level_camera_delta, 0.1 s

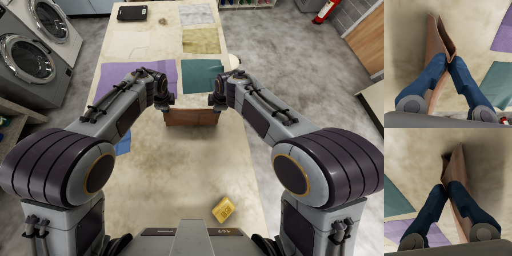R 104 475 271, 0 100 10, -1 10 -100, 2. L -109 474 274, 0 100 10, 1 -10 100, 2. Base. Head 0 69. Camera 1422, 0 93 36, 100 0 0

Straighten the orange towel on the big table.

R500485501509500500498 L500485500509500500498 B500500500
